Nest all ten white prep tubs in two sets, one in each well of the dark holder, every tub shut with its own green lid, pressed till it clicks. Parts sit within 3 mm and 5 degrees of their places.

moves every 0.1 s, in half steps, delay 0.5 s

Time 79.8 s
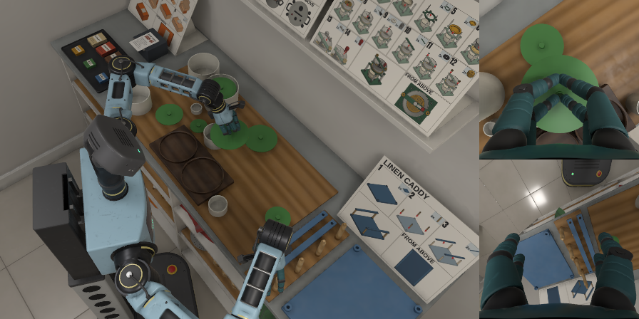C556 R528804362500600500475500597112t519434631i519566631m481566631r481434631e493772298 L503833512540591502505500400000t519505629i519496630m481493630r481510630e405782526

L477496629
L479500625
L480504619
L484510596
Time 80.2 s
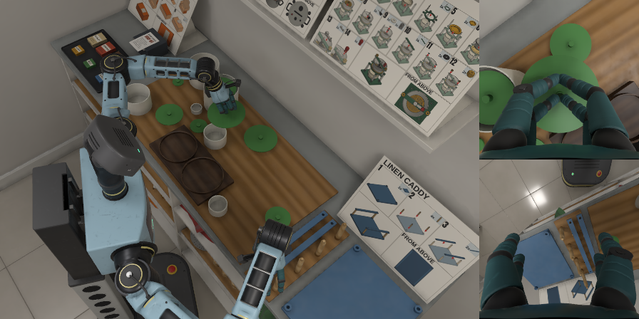C556 R528804363500600500475500597112t519434631i519566631m481566631r481434631e493772298 L499831535540591502505499400000t519505629i519496630m481493630r481510630e400780526

L489518564
L493520533
hold
hold
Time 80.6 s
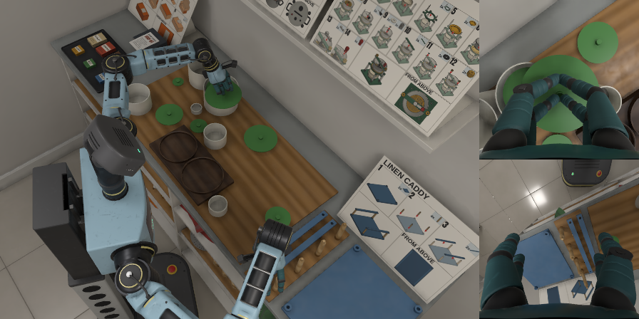C556 R528804363500600500475500597112t519434631i519566631m481566631r481434631e493772298 L495830558541591501505499400000t519505629i519496630m481493630r481510630e403781526

hold
hold
L498498498
hold
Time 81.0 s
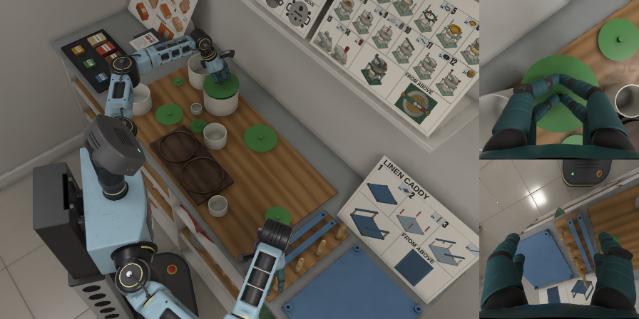C556 R528804363500600500475500597112t519434631i519566631m481566631r481434631e493772298 L493833571541591502505499400000t519505629i519496630m481493630r481510630e408783526

L498502498
L498506498
L500510498
L500514498
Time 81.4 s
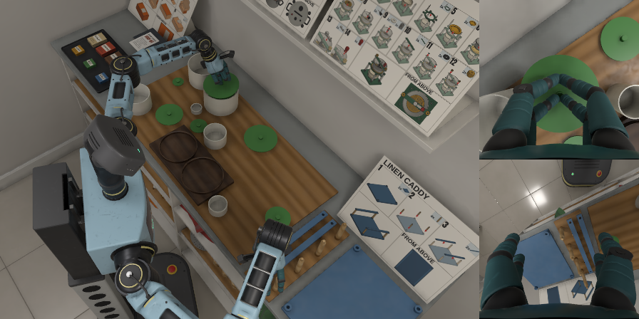C556 R528804363500600500475500597112t519434631i519566631m481566631r481434631e493772298 L493834572541591502506500400000t519505629i519496630m481493630r481510630e408783527

L500516496
L500518496
L500520498
L502524498
hold
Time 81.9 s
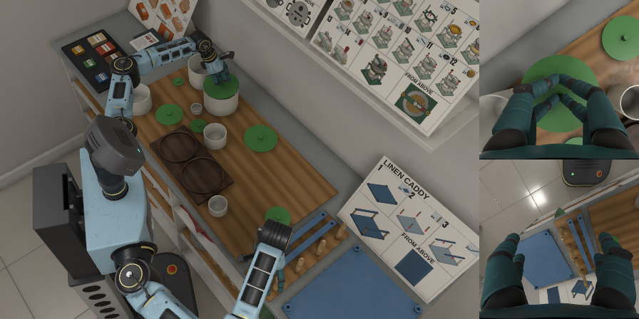C556 R528804363500600500475500597112t519434631i519566631m481566631r481434631e493772298 L493835572540591502506500400000t519505629i519496630m481493630r481510630e408783526

hold
hold
L502510498
L500500498
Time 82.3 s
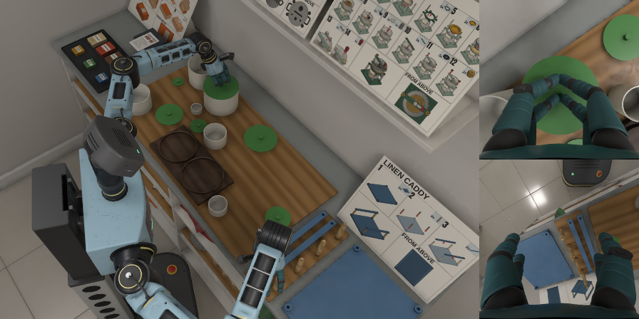C556 R528804362500600500475500597112t519434631i519566631m481566631r481434631e493772298 L493837572541591503506501400000t519505629i519496630m481493630r481510630e408784527

L500496498
L500490498
L500484496
L499474494
L496456484500504498500
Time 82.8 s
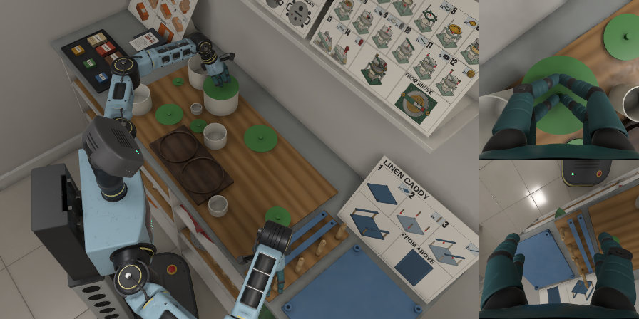C556 R528804362500600500475500597112t519434631i519566631m481566631r481434631e493772298 L493837572540591503506501400000t519505629i519496630m481493630r481510630e409784527

L493442473500508498500
L489434451500518500500
L486434427500526500500
L484434407500534500500
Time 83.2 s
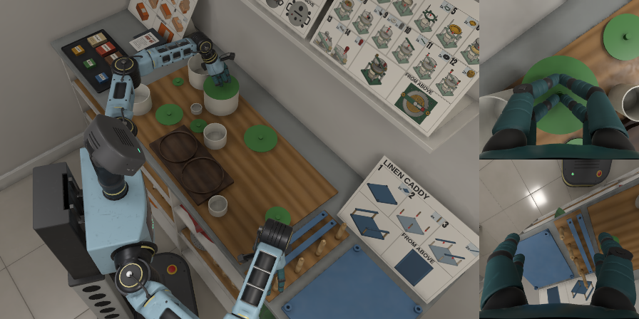C556 R528804363500600500475500597112t519434631i519566631m481566631r481434631e493772298 L494837572540592502506500400000t519505629i519496630m481493630r481510630e408784527

L483436393500538500500
L480450385500544502500
L479464380498546502500
Re502500500 L477480376498548502500e471496493
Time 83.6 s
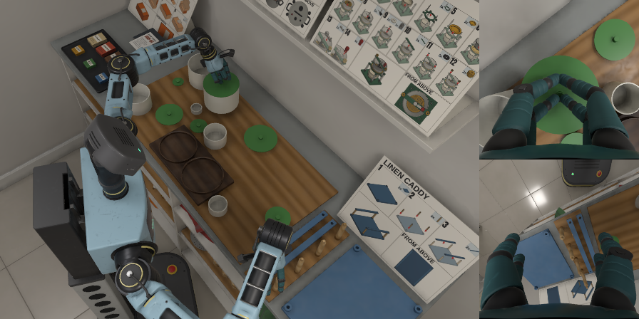C556 R528804363500600500475500597112t519434631i519566631m481566631r481434631e493772298 L493829568541591501501500400000t519505629i519496630m481493630r481510630e405782526

L477488376498546500500
L477490376498548500500
L477494374498548500500
L477496374498548502500
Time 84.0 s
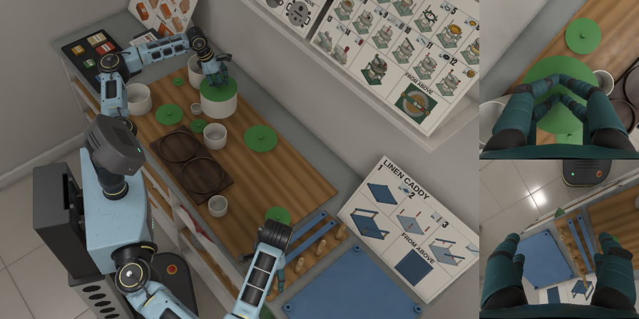C556 R528804363500600500475500597112t519434631i519566631m481566631r481434631e493772298 L491819551540591493480501402000t519505629i519496630m481493630r481510630e398778525

L475498374498548502500
L475498376498548502500
L475500376498548500500
L475504376498548500500
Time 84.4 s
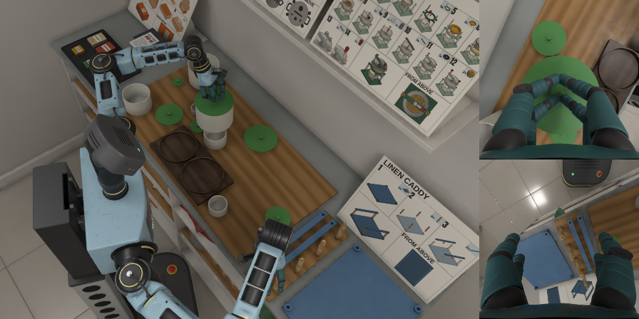C556 R528804363500600500475500597112t519434631i519566631m481566631r481434631e493772298 L487817530537591482454501411000t519505629i519496630m481493630r481510630e392777523

L475508378498546500500
L478518384500544502500
L479528394500540502500
L480534410498534500500
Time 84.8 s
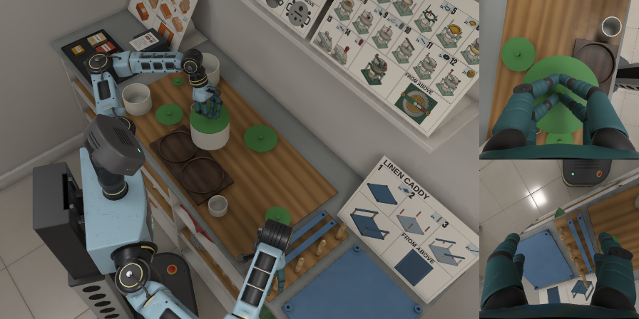C556 R528804363500600500475500597112t519434631i519566631m481566631r481434631e493772298 L483817508530592473431501428000t519505629i519496630m481493630r481510630e391776523

L483532429498528500500
L487522451498520500500
L490514467500514500500
hold
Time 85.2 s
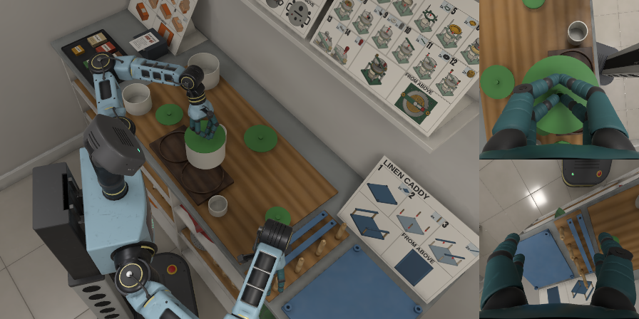C556 R528804363500600500475500597112t519434631i519566631m481566631r481434631e493772298 L479819487521591466414501449000t519505629i519496630m481493630r481510630e393777524

L497500492
hold
hold
hold
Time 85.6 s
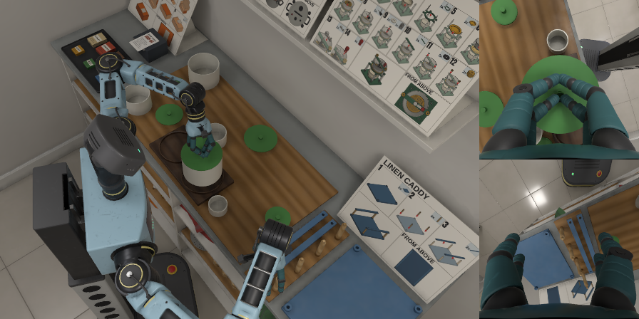C556 R528804363500600500475500597112t519434631i519566631m481566631r481434631e493772298 L476825474514591462406500465000t519505629i519496630m481493630r481510630e398779525

hold
hold
hold
hold
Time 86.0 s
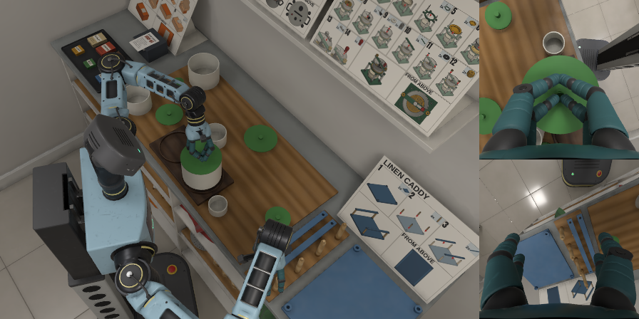C556 R528804363500600500475500597112t519434631i519566631m481566631r481434631e493772298 L476826472513591462405500468000t519505629i519496630m481493630r481510630e399779525

L498502498
L500508500
L500514500
L500516500
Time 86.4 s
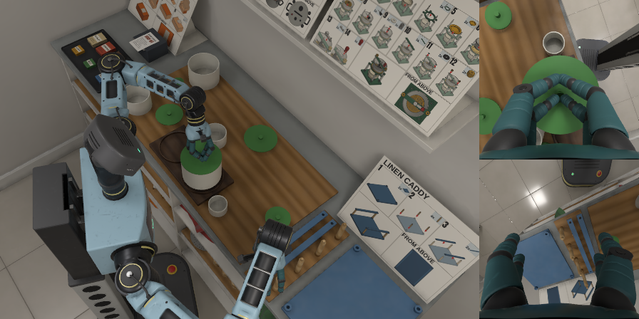C556 R528804363500600500475500597112t519434631i519566631m481566631r481434631e493772298 L476826472513591461405500468000t519505629i519496630m481493630r481510630e399779525

L498514500
L498510498
L496506498
hold
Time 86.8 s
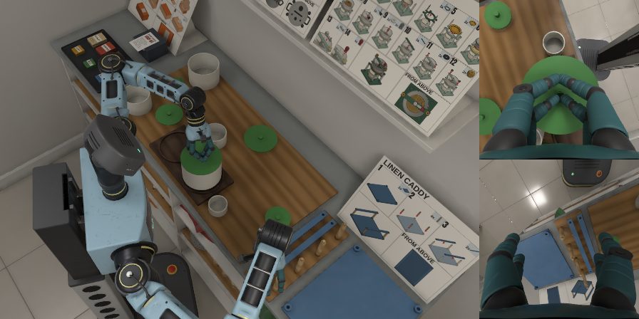C556 R528804363500600500475500597112t519434631i519566631m481566631r481434631e493772298 L476827472513591461405500468000t519505629i519496630m481493630r481510630e399779525

hold
hold
hold
hold
